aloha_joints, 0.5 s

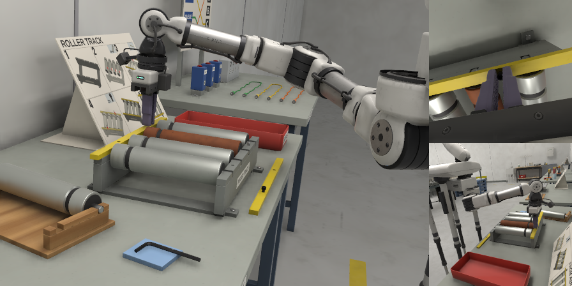R joints 59 100 -81 80 -83 100 -157, 793 -187 101, 1 -1 -100, -2 -100 1, 9. Torso joints 528. Base. Camera 353 880 377, 24 -93 -27, -96 -27 9
[1.035, 1.739, -1.410, 1.399, -1.443, 1.749, -2.733, 0.08, 0.528, 0.000, 0.000, 0.000]

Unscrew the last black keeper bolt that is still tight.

[1.035, 1.739, -1.411, 1.397, -1.441, 1.749, -2.738, 0.22, 0.528, 0.000, 0.000, 0.000]
